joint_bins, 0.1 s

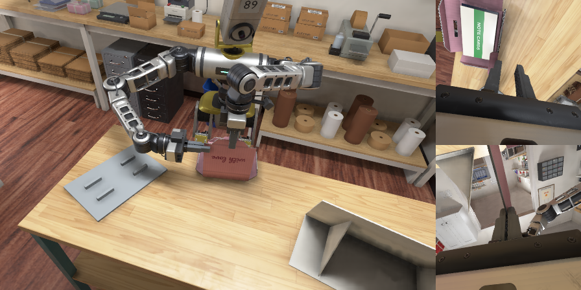R joints 78 45 -87 86 -3 51 83, 489 -38 160, -4 100 0, -100 -4 2, 2. L joints 116 9 -96 60 -67 101 -36, 509 41 222, 0 -1 -100, 100 4 0, 24. Torso joints 348. Base. Camera 1106 27 750, -73 -4 -68, -11 99 7

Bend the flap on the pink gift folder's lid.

128 128 128 128 128 128 128 1 127 131 128 135 128 126 132 56 128 128 128 128
